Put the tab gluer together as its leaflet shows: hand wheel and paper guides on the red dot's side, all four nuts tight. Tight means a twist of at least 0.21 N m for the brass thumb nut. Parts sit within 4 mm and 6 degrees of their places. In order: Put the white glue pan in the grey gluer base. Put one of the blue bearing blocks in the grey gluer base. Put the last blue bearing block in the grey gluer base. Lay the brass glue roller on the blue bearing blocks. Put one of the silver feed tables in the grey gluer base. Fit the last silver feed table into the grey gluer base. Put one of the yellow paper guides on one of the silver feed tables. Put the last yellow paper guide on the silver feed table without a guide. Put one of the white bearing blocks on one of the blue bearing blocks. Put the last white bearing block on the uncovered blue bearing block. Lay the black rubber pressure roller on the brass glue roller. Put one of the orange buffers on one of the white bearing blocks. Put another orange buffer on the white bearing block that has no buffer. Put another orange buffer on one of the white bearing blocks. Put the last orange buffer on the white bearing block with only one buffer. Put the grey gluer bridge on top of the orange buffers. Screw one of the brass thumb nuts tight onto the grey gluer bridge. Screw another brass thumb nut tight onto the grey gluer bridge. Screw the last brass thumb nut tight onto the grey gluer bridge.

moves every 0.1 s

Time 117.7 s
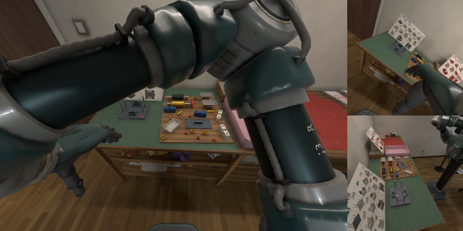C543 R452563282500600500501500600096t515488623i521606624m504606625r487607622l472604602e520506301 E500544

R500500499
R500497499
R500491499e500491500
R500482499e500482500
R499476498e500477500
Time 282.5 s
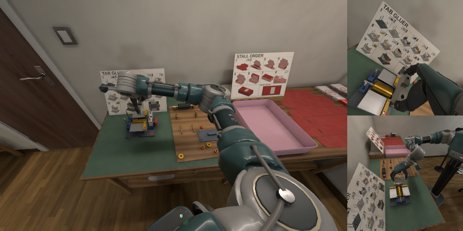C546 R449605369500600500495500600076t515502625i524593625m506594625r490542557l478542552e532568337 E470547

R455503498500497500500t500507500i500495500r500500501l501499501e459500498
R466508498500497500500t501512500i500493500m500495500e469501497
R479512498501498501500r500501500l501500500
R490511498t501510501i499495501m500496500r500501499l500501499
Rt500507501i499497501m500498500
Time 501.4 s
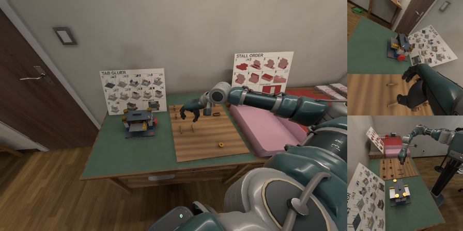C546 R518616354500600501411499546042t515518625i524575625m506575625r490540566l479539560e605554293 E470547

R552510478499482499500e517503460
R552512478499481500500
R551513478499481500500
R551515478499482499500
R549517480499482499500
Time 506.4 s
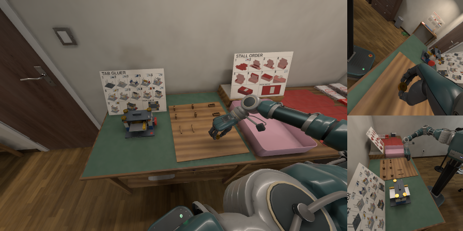C546 R553628336499600500401499483020t515529624i524565626m506564625r490541557l478541551e612557275 E470547

R451478515500496500500t501506499i499496499m500499500r500502499
R451480515500496500500t501505499r500501500
R450482515500496500500l501500501
R449484515500496500500t501504499r500500502
R449486515500496500500m500500499
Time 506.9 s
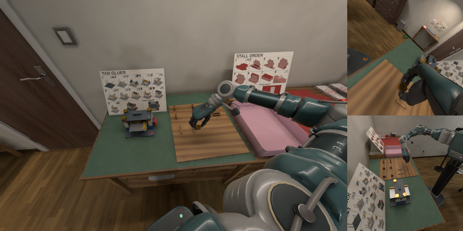C546 R527618345500600500403500475021t515529624i523565626m506564625r490542557l479542552e603555296 E470547

R449487515501496500500i500496499r500499502l500499501
R449487514501496500500t501504499l500499502
R449488514500496500500t501505499e465492537
R448490514500496501500t501506498i499495498m500499500l501500500e463491536
R448491515501496501500t501507498m500498500r499501499l500501499
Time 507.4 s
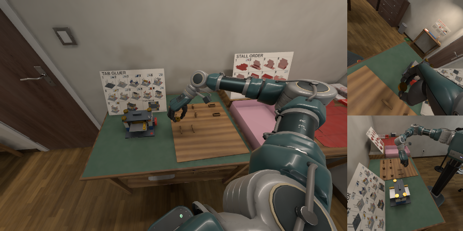C546 R500613353500600500405500468021t515529624i524565626m506565624r490541559l479541554e586552317 E470547

R448492514501496500500t501508498i499494498m500497500r499501498l500501498
R448493514500496500500t502512497i499492498m500496499
R448495514500496500500t502515496i499490497m500494498r500501498
R450497513501496501500l500500499e451498523
R454500512501497501500t502514496m500495498e454498518
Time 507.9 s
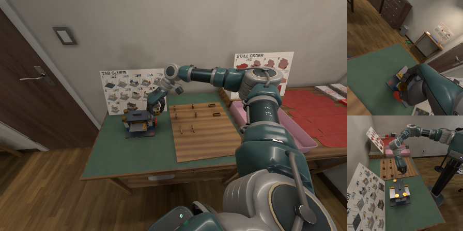C546 R473610362500600499408500461019t515529624i525564625m506563625r490543556l478542552e562550332 E470547

R460502510501497501500t502513497i498492498m500496499
R470507507t502512497m500497499
R482512503501499500500t502511497
R492511501t502509498i499493498
R497505499t502505499i499495499m500499500
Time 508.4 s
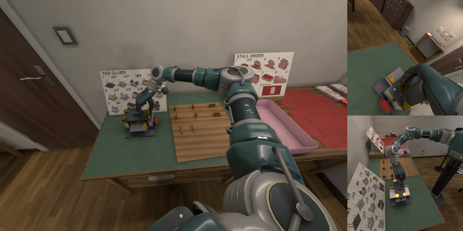C546 R460614366500600500409500458020t515529624i524565625m507564625r490543556l478542551e548552337 E470547

Rt501504499r500500501l501500501
R500500498r500499502
Rt501504499r500499502l501499502
Ri499496499m500500499r500499502
Rl500499502
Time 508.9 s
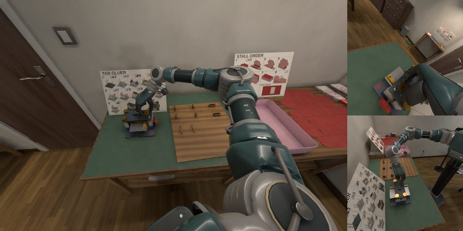C546 R460615366500600500409500458021t515528624i524564626m507564625r490542558l479541553e548552337 E470547

Rr500500501
Rt501506499m500499500
Rt501508499i499495499r500500499l501500499
Rm500498500l501501498
R500499498t501507498r500501498
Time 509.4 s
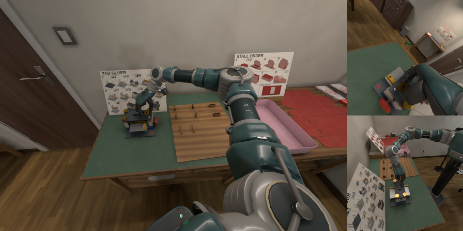C546 R460615366500600500409500458021t515529625i524565626m507564625r490542558l479541553e548552337 E470547

Rt501505499m500499500
Rt501503499i500496499r500500501l500500501
hold
Rr500499502l500499502
R500499498
R503499497
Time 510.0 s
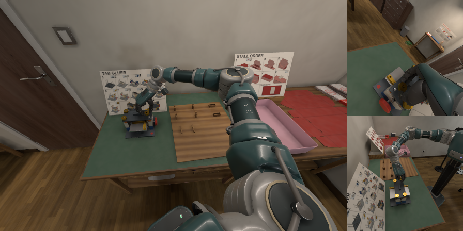C546 R460615366500600500409500458021t515528624i524565626m507564625r490542560l478540554e548552337 E470547

R506499495499500501500r500500501
R506500495
R504501496
R502501497
R500501498
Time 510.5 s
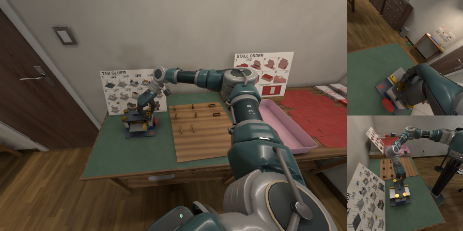C546 R462615364499600499409499458021t515528624i524565626m507564625r490541561l478540555e551553336 E470547

R500501499
R500502499
R500503498
R500503498
R499503499
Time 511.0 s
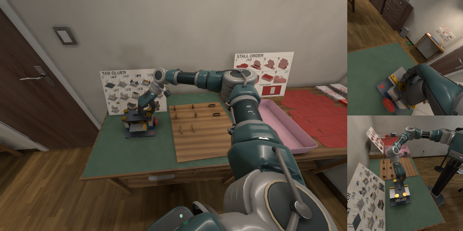C546 R462617364499600499409499458021t515528624i524565626m507564625r490541561l478540555e551554336 E470547

R499504499
R499504498
R500502498
hold
hold
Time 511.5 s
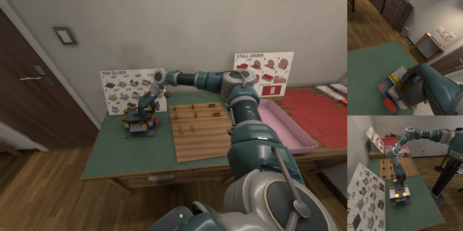C546 R462618364499600499409499458021t515528624i524565626m507564625r490541561l478540555e550554336 E470547

hold
hold
hold
R489502493t500502500i500498500
R479503486500500499500t500501500i500499500m500499500e486499503
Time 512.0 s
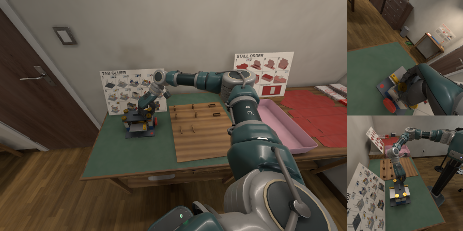C546 R461619364499600500409499458024t515525625i524563626m507564625r490541561l478540555e549555336 E470547

R481502479t500502499i500502500m500501500e490497503
R487502476t501508499i500504500m500503500e498498500
R485501477t503514499i500504500m500504500e496501501
R479500484t501515499i500504500m500504500e489502502
R478500497t498504498i500509500m500508500r500500502l500500502e483502503
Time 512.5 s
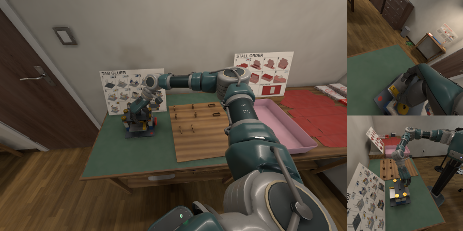C546 R454619356500600500409500458032t516520625i524567626m507567625r490541561l478540555e544553337 E470547

R484500507t499491499i500513499m500513500r500499503l501499503
R492499514t499486500i500514500m500515500r500498503
R500499517t500490500r500499503l500499502
R509499515l500500502
R515500509
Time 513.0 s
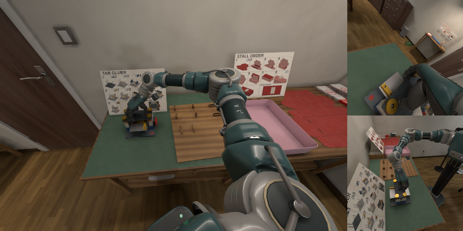C546 R450619362500600499409499458055t514514624i524584626m507584625r490540565l479539559e540555338 E470547

R519501500t501494500r500500501
R520501490t503491501
R513501481t506490501e516496498
R504500476t513492501e509495498
R492499477t514501501e499497500
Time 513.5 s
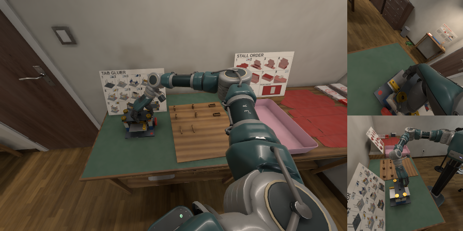C547 R457619358500600500409500458068t512501624i524584626m507585625r490540566l479539559e547553336 E470547

R482499485500500500500t510505501
R479500497t501505500
R482501508t497504500
R491500514t495503500
R500499517
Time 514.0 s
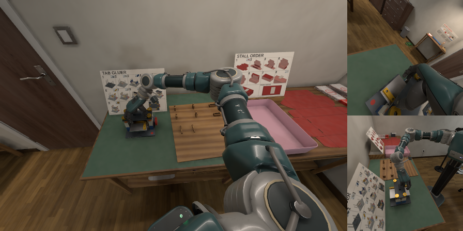C546 R449620358500600499409500457060t518509624i524584626m507585625r490540566l479539559e540554338 E470547

R510499515t497500500
R516500509t498497500
R520501500t499494500e516498498
R520501491t501491500
R513501482t506490500
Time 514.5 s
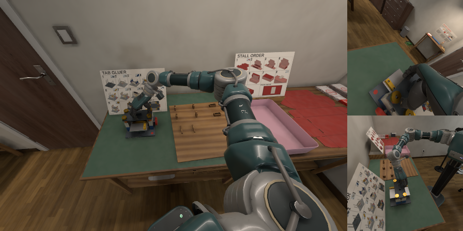C547 R455619363499600500409499457055t507515624i524584626m507585625r490540566l479539559e546554337 E470547

R504500476t511493501
R491499477t513500501
R481499484t510505501
R479500496t505506500
R482500507t501506500
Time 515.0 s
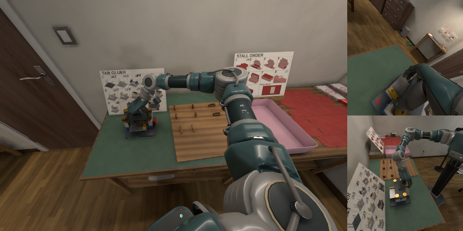C546 R452619356500600500409500457064t519505624i524584626m507585625r490540566l479539559e543553338 E470547

R491500514t497504500
R500500517t495502500e491502501
R509500515t495499500
R516500509t496496500
R520501500t497493500
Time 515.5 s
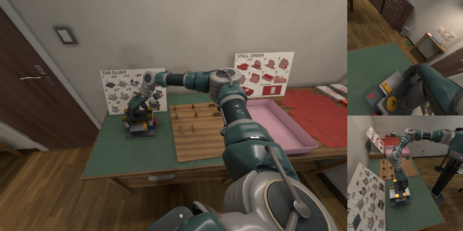C546 R452619363500600500409500458053t513516624i524584626m507585625r490540566l479539559e542554338 E470547

R520501491t501491500
R513500482t505490501
R505500476t512492501
R492499477t514499501e499497501
R482499484t511505501e488497502
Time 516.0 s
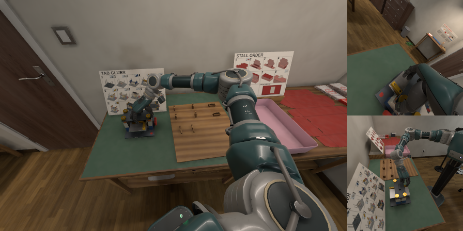C547 R455620357500600500409500457068t515502624i524584626m507585625r490540566l479539559e547554337 E470547

R479500496t505506501e482500503
R482501508t501506500e481502503
R491500515t497504500e484504502
R499499517t495502500
R510499515t494499500
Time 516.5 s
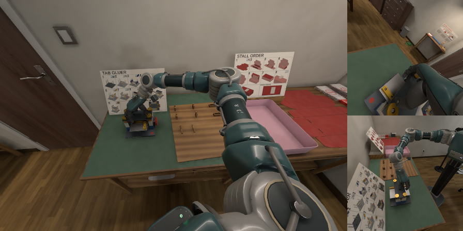C546 R449620361500600499409500458057t518512624i524584626m507585625r490540566l479539559e540554338 E470547

R516500510t496497500
R513501505t498494500
R507501500t501491500
Rt502492500
Rt503493500
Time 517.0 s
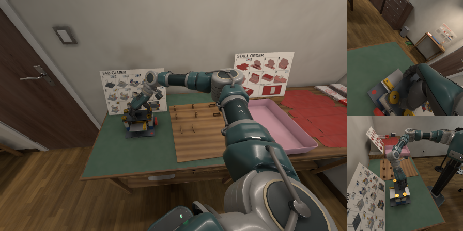C547 R453620364500600500409500457059t511510624i524584626m507585625r490540566l479539559e542555338 E470547

Rt505495500
R503500496
R510500491t506497500
R513499485t506499500
R509499479t508501500
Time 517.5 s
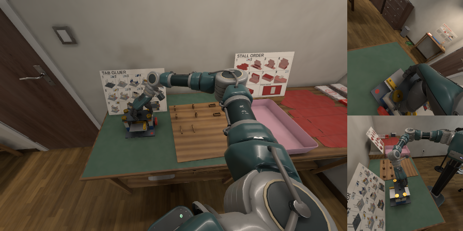C547 R456620362500600500410500457066t512503624i524584626m507585625r490540566l479539559e546554337 E470547

R498499477t508504501
R487499481t506506501e495497502
R481500490t500505500e486497503
R481500500t497504500
R485500509t496502500
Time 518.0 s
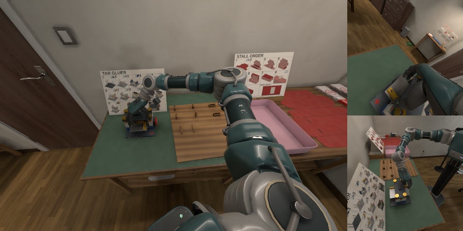C546 R451620356500600499409500458060t518509624i524584626m507585625r490540566l479539559e543554338 E470547

R493499515t497500500
R503500517
R512500513
R518500507
R520501497t500493500
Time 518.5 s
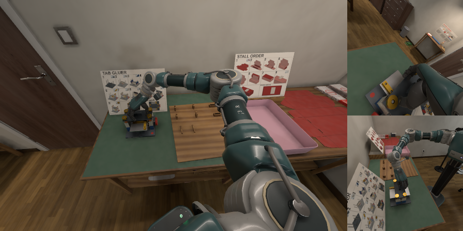C546 R451620363500600499409499457054t513516624i524584626m507585625r490540566l479539559e542555338 E470547

R518501488t503491500
R510500480t508490501e514495498
R501500475t514493501
R489499475t515502501
R480499483t510506501
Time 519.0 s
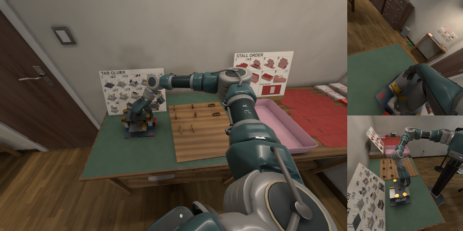C547 R456620357500600500409500457068t515501624i524584626m507585625r490540566l479539559e546553336 E470547

R476500498t501506500
R481501513t496504500
R492500524t495503500
R506499525
R519499515
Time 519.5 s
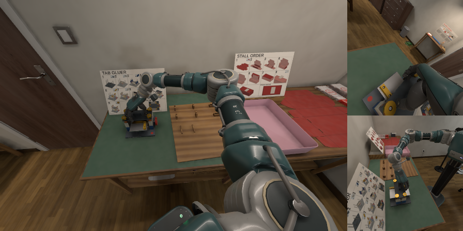C546 R448620362500600499409500458061t516509624i524584626m507585625r490540566l479539559e539556338 E470547

R524499503e518497498
R519500491
R511500483
R503500478t506499500
R496499476t509503501
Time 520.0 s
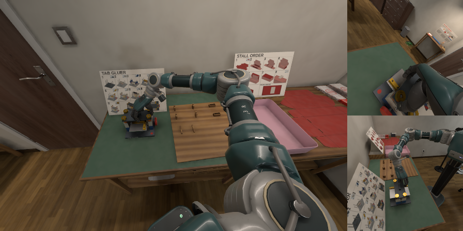C547 R457620360500600500409500458067t509503623i524584626m507585625r490540566l479539559e547554336 E470547

R487499477t509507501
R479499484t505510501
R476500498t501506500
R481500512t498501500e478501503
R492500523t497499500
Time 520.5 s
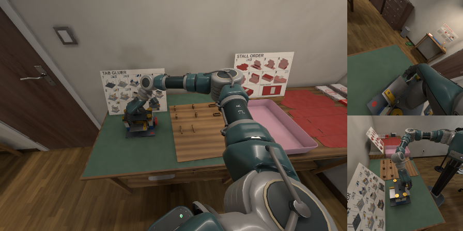C546 R449620356500600499409500458059t518511625i524584626m507585625r490540566l479539559e540554338 E470547

R505499525
R519500516
R524499503
R519499491
R510499483t503498500
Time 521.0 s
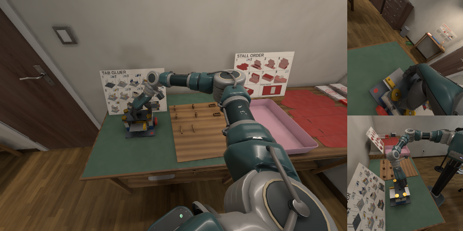C547 R455620363500600500409499458059t510510624i524584626m507585625r490540566l479539559e545555337 E470547

R503499478t506499500e509495499
R496499476t508503500
R487499477t509508501
R480499484t505510500
R476499498t501506500
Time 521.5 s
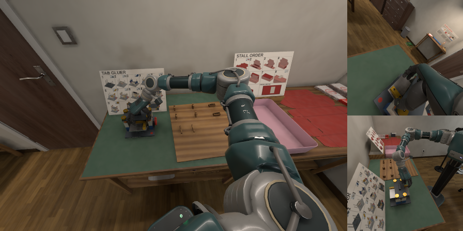C546 R452620355500600500410500457060t518509624i524584626m507585625r490540566l479539559e545553337 E470547

R481500513t498501500
R492500524t497499500
R505500525e491504501
R518499515e508500499
R522499505t499499500e516499498
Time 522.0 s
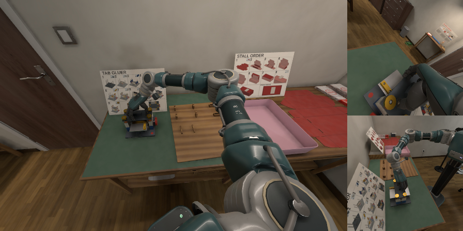C546 R451620364500600499409500458059t515510624i524584626m507585625r490540566l479539559e540555338 E470547

R514499500
hold
R499500497t503499500
hold
R502500496i500496499m500496500
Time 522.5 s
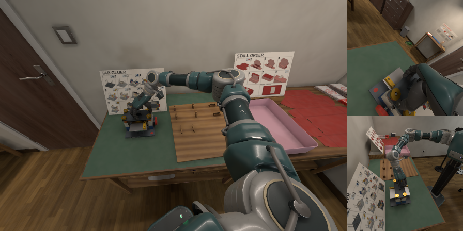C546 R455620365500600500409500457061t514508624i524584626m507585625r490540566l479539559e543555337 E470547

R510500492t501501500m500495500
R513499487i500495500m500495500
R508499482i500495500m500495500
R504499483t502504500i500499500m500499500
R507499492t502516500i499495500m500495499r500500499l500500499
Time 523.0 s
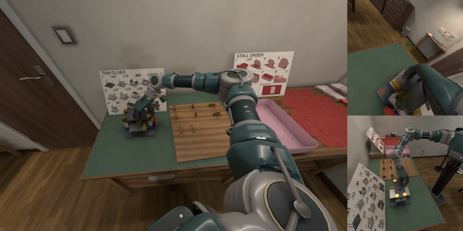C546 R458620359500600500409500458055t514507624i524577625m507578625r490540566l479539559e549554336 E470547

R511500504t502531495i499488498m499488497r500500497l500500497
R509500514t503541488i498480495m499480494l501500497
R504500517500495500500t499495501i500503501m500503502r500500502l500500502
R498498511500481501500t496482503r500500502l500500502e476504505
R496498505501470500500t492476504m500511503e467505506
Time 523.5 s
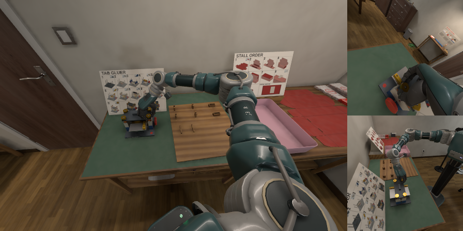C546 R462620364500600499415499448032t517525624i523572625m506572625r490540565l479539559e547556337 E470547

R498500499501465500500t496490501m500503500r500500501l500500501e463504506
R500500498500469500500t499500500
R501499498500483500500t501504500
hold
hold
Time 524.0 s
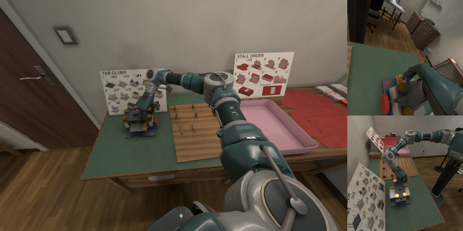C546 R463621364499600499443499418043t515518624i523575626m506576625r490540566l478539560e536558338 E470547

hold
hold
R499498499t500502500i500497500m500499500
Rt500507500i500492500m500493500
R500498499t500512500i500487500m500488500
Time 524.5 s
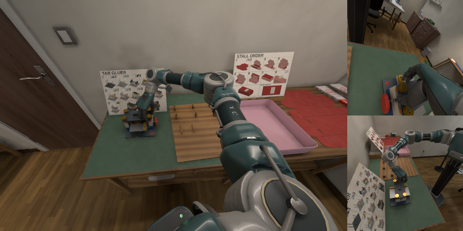C546 R462620364500600499442499418037t515521625i523572626m506573625r490540566l478539560e536557338 E470547

R500499499t500512500i500487500m500488500
Rt500510500i500493500m500490500
Rt500498499i500498499m500495500
R499500499500506499500t501513496i499491497m500495498r500501499l500500499
R500500499500512499500t503524491i498486495m500491495r500500497l501500497
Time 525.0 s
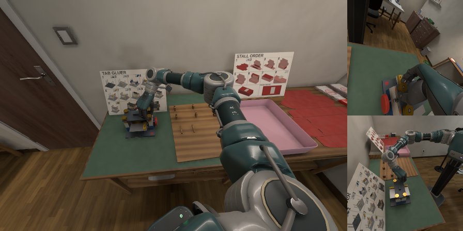C546 R462620364500600499442499419022t515526625i524563626m506562626r490540566l478539560e536557338 E470547

R501499499500515500500t503527491i498486495
R500499499501515500500i497486495m499490495r500500497l501501497
R500499498501515500500t505528489i497484494m499488494r500500497l501500497
R500498498500515500500t505526491m499489495r500500497l500500498
R500498499500515500500t505525491i497485495m500490495r500500497l500500498e513496498
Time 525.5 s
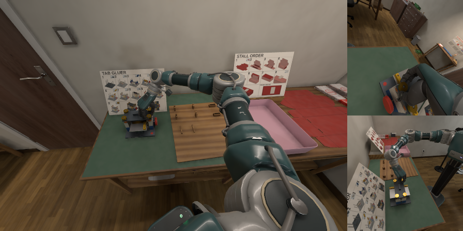C546 R462621364500600499421500439018t513529624i524562626m506562625r491540561l479539555e544557337 E470547

R500498499500515500500t506528489i497484494m500488494r500500497l500500498
R500498498500515500500t506531487i497482493m499487493l500501498
R500498498500515500500t505528490i497483494m499488495r499501498l500501498
R500498498501515500500t506531488i496481493m499487494
R500498498501514500500t506529488i496482493m500488494r500501498l500501499
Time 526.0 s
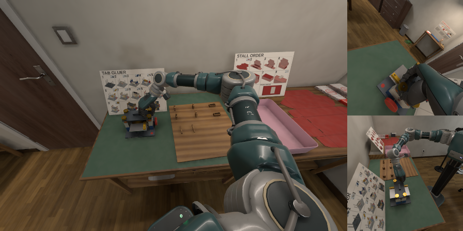C547 R462620364501600499407500463018t514529624i524563626m506562625r490541558l479540552e551555336 E470547

R500498498500509501500t506530488m500487494r500501499l500501499
Rt505523492i498485495m500491496
Rt505526490i498483494m500489495r500502499
Rt505523492i498485495m499491496
R500499498501501499500t505526490i497483494m499489495
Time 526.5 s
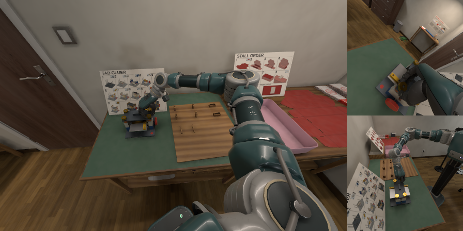C547 R462620364500600499404500471018t515529624i525563626m506562625r490543556l478541551e553554335 E470547

R500498498501506499500t505529489i496482494m499488495r499501500e502495500
R500498498500511500500t505527490i496483494m500489495
R500498498500514500500t505524492i497484495m500490496
R500498498500515500500t505527490i497482493m500489495
R500499498500514500500t505523492i497484494m500491496e505491498
